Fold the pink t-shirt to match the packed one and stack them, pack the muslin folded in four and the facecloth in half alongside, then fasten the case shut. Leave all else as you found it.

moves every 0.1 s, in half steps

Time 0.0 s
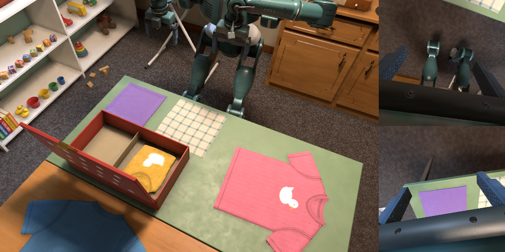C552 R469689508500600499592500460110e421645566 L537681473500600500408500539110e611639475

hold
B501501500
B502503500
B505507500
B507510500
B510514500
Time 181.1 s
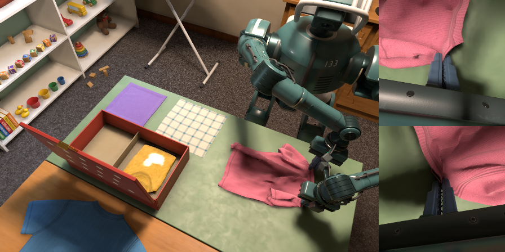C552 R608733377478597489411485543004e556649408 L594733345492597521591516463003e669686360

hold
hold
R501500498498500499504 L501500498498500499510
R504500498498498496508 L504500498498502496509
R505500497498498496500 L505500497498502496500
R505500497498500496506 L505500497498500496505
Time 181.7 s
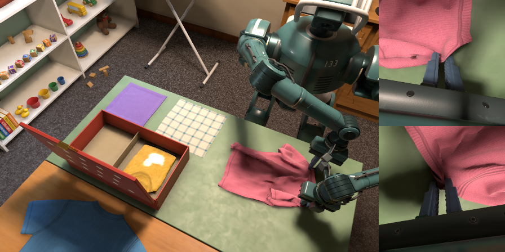C552 R609733377480597488410487542016e556649408 L595733345494598520591513462012e668686360

R507500498498500496500 L507500498498500496500
R507500498498498496505 L507500498497500495509
R507500498498498496500 L505500497
R508500496498500496505 L505500497498502496505
R508500496498500496500 L508500496498502496500
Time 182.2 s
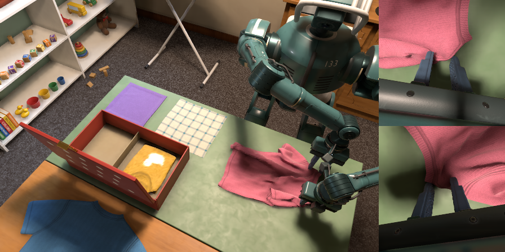C552 R611733376484598486410491542028e555649408 L597733344498598518592509461028e668685360

R508500496498498496505 L510500498498500496505
R508500496498498496500 L511500496498500496500
R511500496498500496500 L509500495498502496500
R512500494498500496500 L511500493498502496500
R512500494498498496500 L512500494498500496500
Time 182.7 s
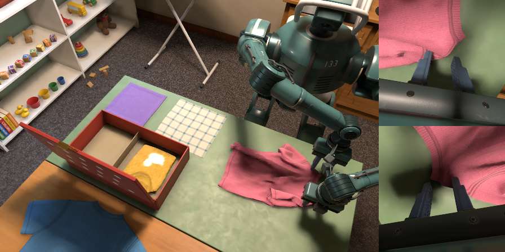C552 R614733375488598484409495541033e555649408 L599733343502599516592505460033e668684360

R512500494498498496500 L512498494498500496500
R514498496498500496503 L514498496498500496503
R512498494498500496500 L512498494498500496500
R509498495498500496500 L509498495498500496500
R505494497 L504494498
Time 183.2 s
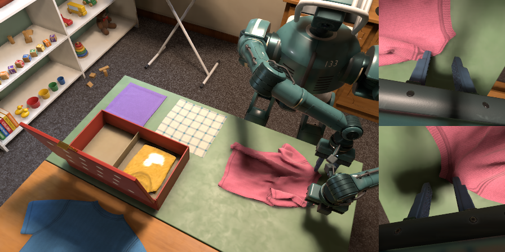C552 R617733374492598483409499541036e556650407 L602733341505599514592501460036e670683360

R501490498500500497500 L502492501500502497500
R500486500 L500486500
R499480502 L500480500
R502474501 L500472500
R500468500 L500468500
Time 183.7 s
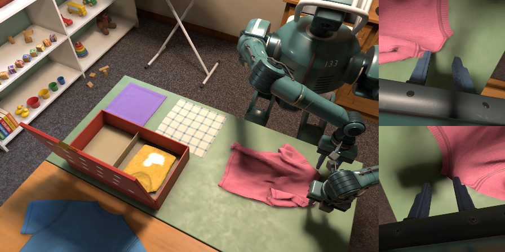C552 R617727374493598483409500541036e555648408 L603727342506599514591500459036e669681360

R498462499 L500462500
R500458500 L500458500
R500456500 L500456500e501468498
R500456500 L500458500e500456497
R500472500 L500472500e503470500
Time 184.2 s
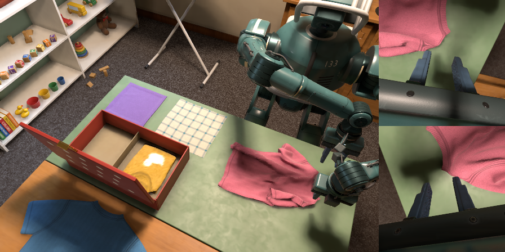C552 R617716374492598482409500541036e554643410 L603716342506599514591500459036e669674359

L500490500
hold
hold
R493498505500496500500 L500498500500496500500
R487496507502492501500 L501496498499492502500
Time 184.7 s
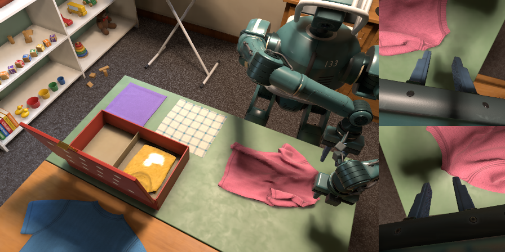C552 R616715374493598482408500539036e553642410 L603716342506599514592500461036e669673359

R483494509502490501500 L503494497499490502500
R483492509503490500500 L503494497499490502500
R480492512503488500500 L503494497497488500500
R477492512502486501500 L503494497497486500500
R476490514502486501500 L504492498499486502500
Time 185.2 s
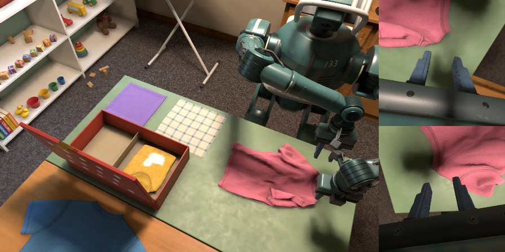C552 R610713377494598483404499528036e546641412 L603714341503599513596500472036e671672359

R473488514504484501500 L504490498499484502500
R468488518504482501500 L505490497497482500500
R464488520504480501500 L504492495497480500500
R461488523504478501500 L504490495497478500500
R458486523506476502500 L505490497496476502500
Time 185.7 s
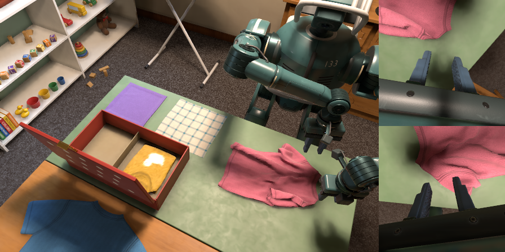C552 R601710382496599486401497510036e536639415 L605711340500599511599501490036e673671360

R452486525506474502500 L505488497496472502500
R449486528506472502500 L505488497496470502500
R445488530506470502500 L504488495496470502500
R442488531506468502500 L504490495496468502500
R439490531506468502500 L503490497496466502500e513490503
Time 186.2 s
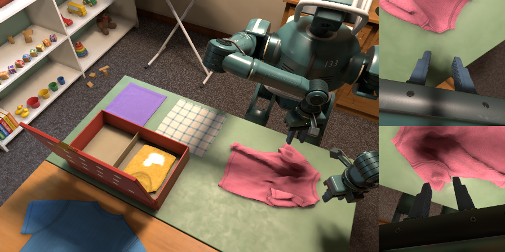C552 R586706390497599490402495482036e520639421 L606708339496600506598503519036e676671360

R438494532507466503500 L503492500496466502500e513490503
R437498534507466503500 L503492500496466502500e509494502
R434500534507466501500 L501494498497466500500e506494502
R434500534506466499500 L500494500498466499500
R435500533504466501500 L500494500500466497500
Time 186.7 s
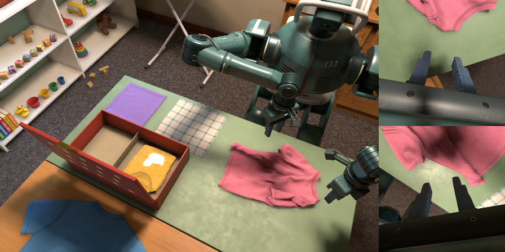C552 R569706399498600495413496451036e504643433 L606706339494600502587504549036e679668361

R437500531503466500500e448512556 L501494498501468496500
R438500532503468500500 L500496500501468496500
R439500531503470500500 L500496500500468497500
R442502531504470501500 L500496500500470497500
R446502529504472501500 L500496500500474497500
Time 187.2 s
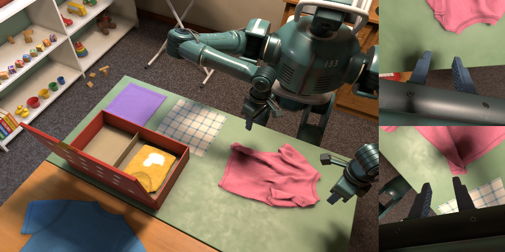C552 R553706408500600497431498428036e490648449 L606705339497600500569502572036e678667361

R449502526503474500500 L500498500500476497500
R454502522503478500500 L500498500500478497500
R457502522502480501500 L500498500501478498500
R461502520502480501500 L500500500501480498500
R463500517502482501500 L500500500498482499500
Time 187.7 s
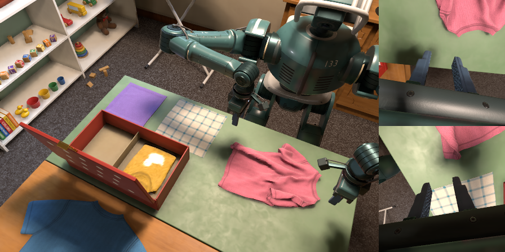C552 R541707414500600498447499415036e484654462 L606705339499600500553501585036e677667360

R469502513503486500500 L500500500498486499500
R474502513503488500500 L500498500501488498500
R476502511502488501500 L500500500501488498500
R478502511500488500500 L499500502500490500500
R478502511500490500500e496502527 L499500502500490500500
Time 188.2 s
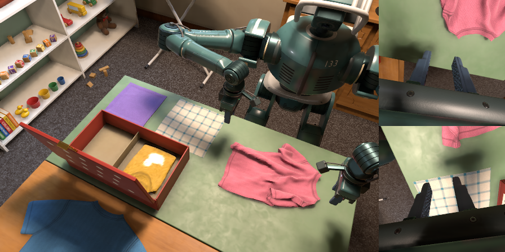C552 R534707417500600500457500410036e481657470 L606705339499600500543500590036e676667360

R483500509502492501500 L500500500500490500500
R491500505
R496500502500498500500
hold
hold
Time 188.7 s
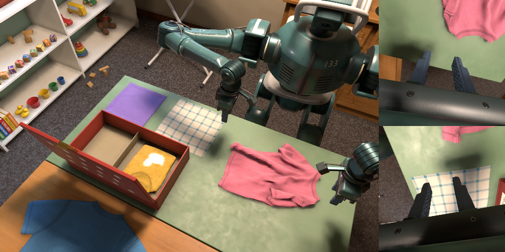C552 R532707418500600500460500408036e481657473 L606705339500600500540500592036e676667360

R501500498 L500500510501498498500
R503500497 L498500519
R504500495 L497500523500496500500
R505502497 L497500526500494500500
R505502497 L496502530500494500500
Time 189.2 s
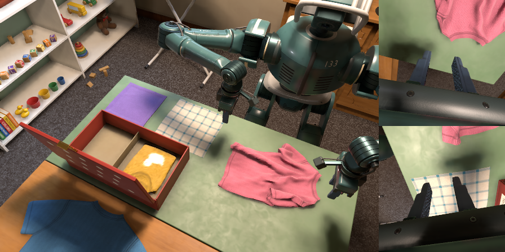C552 R533707417500600500460500408036e481657472 L606705344500600500537500593036e676667360

R505502497500500497500 L494502536500492500500
R505504494 L495502542500492500500
R506504492 L492504548500490500500e502492501
R509504492 L492506552500490500500e497492500
R509506492498500499500 L491506557500488500500
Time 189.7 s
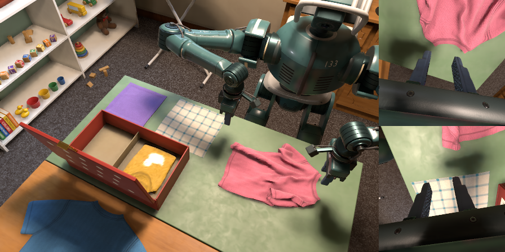C552 R535708415501600500460500408036e481657470 L603706357500600499529501596036e677666360

R510508490 L488506562500486500500
R512510489500500497500 L487508567502486501500
R512510489 L486510568503486500500
R513510490498500499500 L486512568501484498500
R514510488498500499500 L487514567500484500500
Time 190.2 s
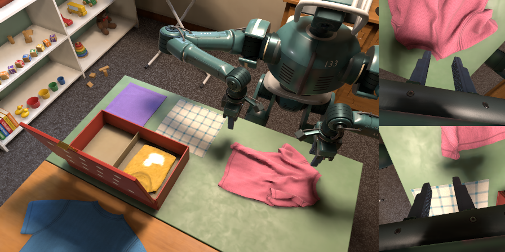C552 R538711413503600499460500408036e482657466 L600708375500600499515500599036e672666360

R513512487500500497500 L487516564500484500500
R513514487500500497500 L486518563502482501500
R512516489 L485520560502482501500
R513516490498500499500 L487522554501484498500
R512514489 L488522550501486498500
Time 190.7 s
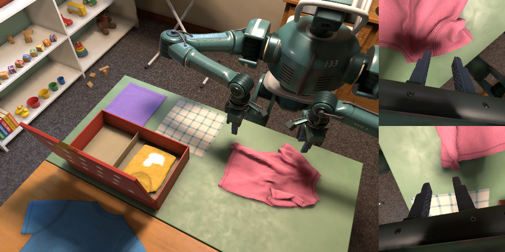C552 R541715409505600498460500408036e483658461 L596714391501600500499500600036e664668359

R510514490498500499500 L489520545500488500500
R509512492 L490520538500488500500
R509512492498500499500 L491518534502490501500e476502501
R506510492 L492516529502492501500e478498502
R507510495500500497500 L494512523500494500500e482502501
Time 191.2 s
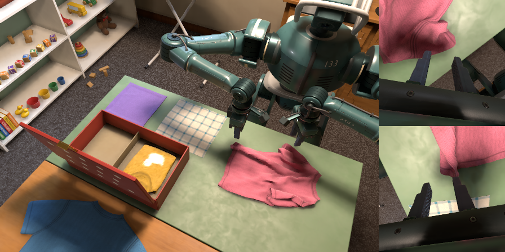C552 R543718407505600497460500408036e484659458 L594719400500600500490500599036e657668359

R507508495 L494512521500494500500e482508501
R504506495 L495510516500494500500e483506502
R504506495 L496510515500496500500e486502502
hold
L499500502
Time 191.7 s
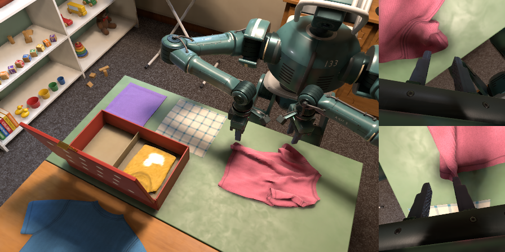C552 R544720406506600497460500408036e484660456 L593721403500600500486500599036e653670359

L500500500
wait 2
R497500497 L500504500
R492502494 L500506500
R489502491 L497508500
R488502490500500500497 L497508500
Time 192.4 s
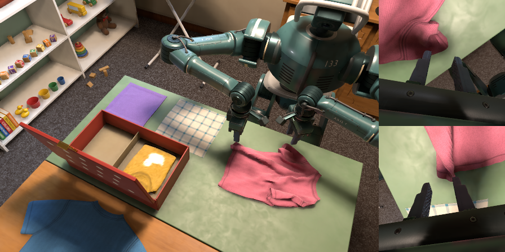C552 R543720405506600497460500408036e484660457 L592722404500600500486500599036e652670359

R486504489 L499512502
R484506487 L499514502
R484508487 L497516500
R486508489 L497518500
R492512491 L497522500
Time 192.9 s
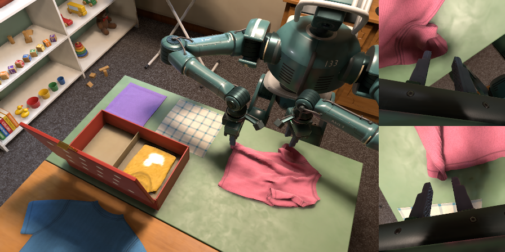C552 R539722402506600498460500408033e484661457 L592726404500600500486500599036e652672359

R497514495 L497522500
R500518500 L496522502
R500522500 L496522502
R500526500 L499522502
R500526500 L497520500
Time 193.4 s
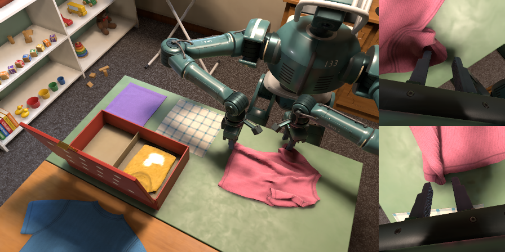C552 R539728401506600498460500408033e483664457 L591732404500600500486500599036e651676359

R502524501 L499518502
R500522500e501500498 L499516502
R500520500e501498498 L497512500
R500516500e500508497 L498508499
R500514500e498508499 L498506499
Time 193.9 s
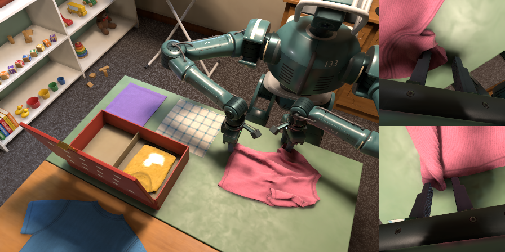C552 R539733401506600498460500408033e483665456 L590736404500600500486500599036e650678360

R500512500 L500508500500498500500
R500506500
hold
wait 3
R500500500500500500495 L501504498500500500496
R500500500500500500492 L501504496500500500492
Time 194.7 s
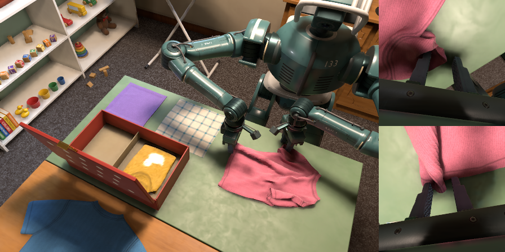C552 R539734401506600497460500408029e483666456 L590736404500600499485501599034e650679360

L501502496
R500500500500500500496 L501502496503500500495
L501504493
R500500500500500500495 L501504496500500500493
L501504496
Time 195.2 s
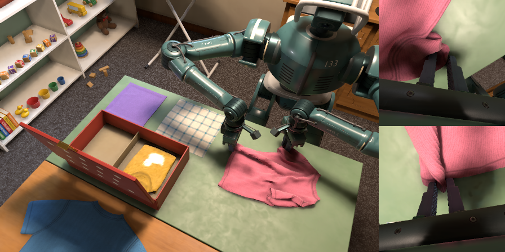C552 R539734401506600497460500408016e483666456 L590736402500600500485500599016e652679360

R500500500500500500497 L501504496501500498496
L502504494
R501500498500500500494 L502504494500500500495
L501504493
R500500500500500500495 L501504493500502500495
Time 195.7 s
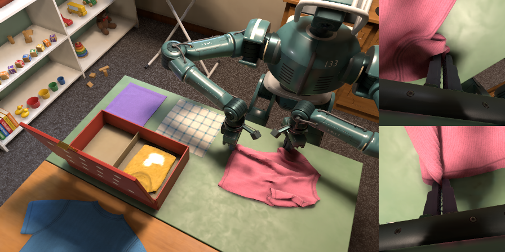C552 R539734401506600497460500408004e484666456 L591736401500600499485500599006e653679359

L501504493
L501504496
hold
hold
hold
R502498501 L503498497
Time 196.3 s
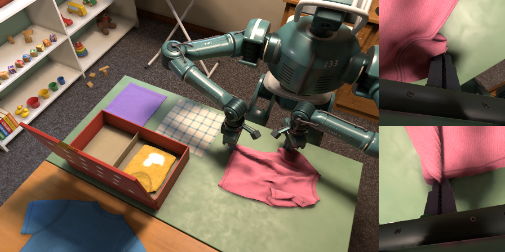C552 R539734402506600497460500408002e483666456 L591736400500600500486500599003e653679359

R502494504 L505494497501504498500
R501492506 L505490497500506500500
R502492507 L505486497500506500500
R504490508 L505482497500508500500
R504488508502500501500 L507482498500508500500
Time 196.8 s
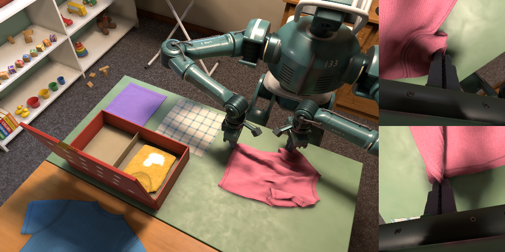C552 R540732403506600497460500408002e483665457 L592733399500600500492500600003e655677359

R504488508 L508480496500510500500
R504486508 L509476495500512500500
R504482508500500503500 L509470495500512500500
R504482508 L509468495500514500500
R505480509 L511466493501516498500
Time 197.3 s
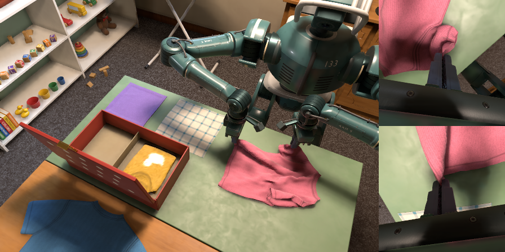C552 R541727406505600498460500408002e483663457 L595725398500600500504500600003e658673359

R504478508 L509464492501518498500
R502476507502500501500 L509462492500518500500e516472500
R502476504 L510458490500518500500
R502476501500500503500 L510456490500518500500
R500474500 L507456488500518500500
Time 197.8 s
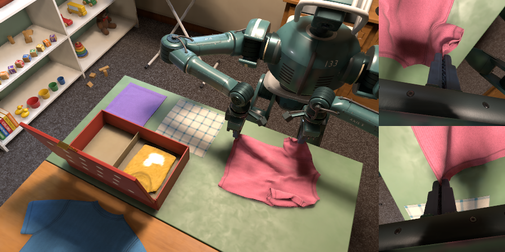C552 R541721407503600498460500408002e484660458 L597714396500600500520500598003e662666359

R500474497502500501500 L504456483500516500500
R498476496502500501500 L502456476500514500500
R496476492 L498458470500514500500
R498476490502500501500 L495460468498514499500
R496478489 L493462467500512500500
